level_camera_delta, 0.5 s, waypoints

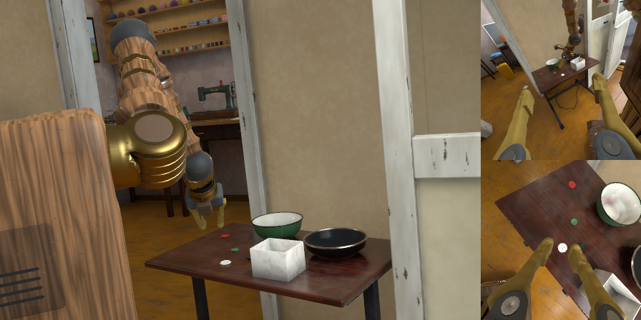R -115 343 1275, 2 79 61, 100 -1 -2, 28. L -532 145 1055, 88 22 42, 44 -3 -90, 100. Camera 1045, -2 15 99, 99 12 0

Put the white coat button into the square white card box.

R513570522490510499500 L500500500
